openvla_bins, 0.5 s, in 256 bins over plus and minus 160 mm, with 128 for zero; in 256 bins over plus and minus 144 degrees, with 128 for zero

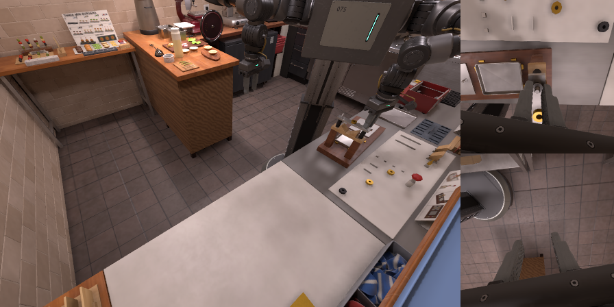R 88 -286 846, 0 71 71, -72 49 -49, 42. L 587 -122 815, 0 71 71, -91 29 -28, 14. Base. Camera 1580, 0 -70 -71

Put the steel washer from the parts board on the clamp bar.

128 128 128 128 128 128 96 128 133 132 128 128 128 1 128 128 128
